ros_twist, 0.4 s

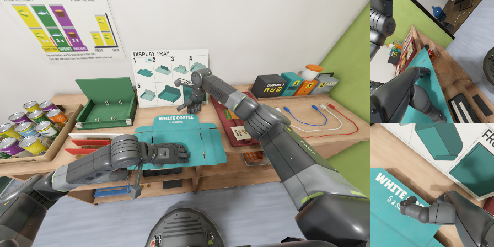R 575 -82 19, -58 7 -81, 82 10 -57, 4, tips 85 30 75, 21 54 125, 6 44 74, -10 40 66, -21 39 60. L 337 35 9, 29 3 -96, -6 100 1, 96, tips 15 15 122, 23 -120 117, 4 -123 122, -14 -118 118, -31 -112 97. Base. Head -5 44. Camera 109 -7 496, 67 -6 -74, -9 -100 1

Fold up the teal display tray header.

right_twist: {linear: {x: 0.000, y: 0.000, z: 0.000}, angular: {x: 0.00, y: 0.00, z: 0.00}}
right_gripper: {position: 0.004}
right_thumb: {thumb_x: 0.000, thumb_y: 0.000, thumb_z: 0.000}
right_index: {index_x: -0.003, index_y: 0.001, index_z: 0.003}
right_middle: {middle_x: 0.000, middle_y: 0.000, middle_z: 0.000}
right_ring: {ring_x: 0.000, ring_y: 0.000, ring_z: 0.000}
right_little: {little_x: 0.000, little_y: 0.000, little_z: 0.000}
left_twist: {linear: {x: 0.013, y: -0.001, z: 0.027}, angular: {x: 0.00, y: 0.00, z: 0.00}}
left_gripper: {position: 0.096}
left_thumb: {thumb_x: 0.000, thumb_y: 0.000, thumb_z: 0.000}
left_index: {index_x: 0.000, index_y: 0.000, index_z: 0.000}
left_middle: {middle_x: 0.000, middle_y: 0.000, middle_z: 0.000}
left_ring: {ring_x: 0.000, ring_y: 0.000, ring_z: 0.000}
left_little: {little_x: 0.000, little_y: 0.000, little_z: 0.000}
cmd_vel: {linear: {x: 0.000, y: 0.000}, angular: {z: 0.000}}
head: {pan: 0.00, tilt: 0.00}
